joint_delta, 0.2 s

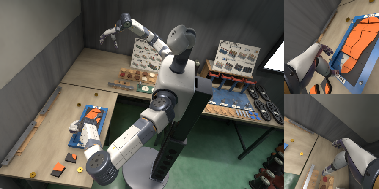R joints 72 62 -43 112 -112 94 -141, 538 -317 432, 0 0 -100, 100 0 0, 96, tips 15 -12 123, 21 106 124, 4 106 125, -13 107 122, -28 104 102. L joints 62 60 -94 111 35 -42 51, 505 223 88, 0 2 -100, -92 39 1, 65, tips 15 -7 124, 24 -86 125, 7 -87 126, -10 -40 66, -21 -39 59. Torso joints 814. Camera 127 777 1066, 6 -73 -68, -96 -24 16

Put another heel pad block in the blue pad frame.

L546531451471626597313501t500500500i500500500m500500500r500500500l500500500
